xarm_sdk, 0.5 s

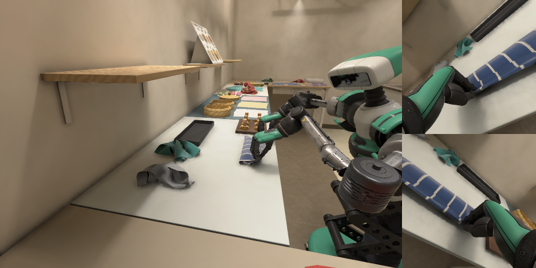R 520 -130 31, 17 0 -99, 99 0 17, 0, tips 16 42 125, 25 51 126, 5 49 127, -12 47 121, -27 49 109. L 541 123 32, 17 0 -99, -99 0 -17, 0, tips 16 -39 125, 26 -48 125, 4 -47 125, -13 -47 122, -28 -49 109. Base. Camera 552 956 406, 24 -91 -33, -97 -26 0
right.set_servo_cartesian([520.2, -130.0, 31.1, 170.3, -0.1, 90.2])
right.set_gripper_position(0)
right.move_thumb(16.3, 41.6, 125.0)
right.move_index(24.6, 50.9, 125.9)
right.move_middle(4.6, 49.1, 126.5)
right.move_ring(-12.3, 47.2, 121.5)
right.move_little(-27.1, 48.6, 109.2)
left.set_servo_cartesian([540.6, 122.5, 32.4, -170.4, -0.1, -90.0])
left.set_gripper_position(0)
left.move_thumb(16.2, -39.0, 124.5)
left.move_index(26.1, -47.8, 124.9)
left.move_middle(4.1, -46.8, 124.6)
left.move_ring(-12.6, -47.1, 121.6)
left.move_little(-27.9, -49.2, 109.5)
base.move(0.0, 0.0, 0.0)

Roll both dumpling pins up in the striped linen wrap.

right.set_servo_cartesian([515.2, -129.1, 29.1, 171.3, 0.2, 90.2])
right.move_thumb(17.7, 66.1, 114.3)
right.move_index(20.1, 37.5, 120.1)
right.move_middle(4.8, 40.6, 122.2)
right.move_ring(-12.3, 47.8, 121.5)
right.move_little(-27.5, 49.3, 109.1)
left.set_servo_cartesian([535.6, 122.8, 30.1, -170.9, -0.2, -90.0])
left.set_gripper_position(1)
left.move_thumb(18.2, -63.2, 113.9)
left.move_index(19.2, -35.1, 119.3)
left.move_middle(4.6, -42.5, 122.2)
left.move_ring(-12.6, -47.3, 121.6)
left.move_little(-27.6, -49.4, 109.5)
